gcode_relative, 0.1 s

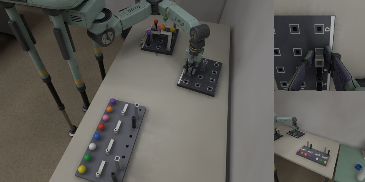R 708 44 50, 0 0 -100, -99 13 0, 32. Base. Camera 667 -814 876, -19 60 -78, 96 28 -1

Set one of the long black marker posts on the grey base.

G91 G1 X-0.7 Y-1.2 Z12.1
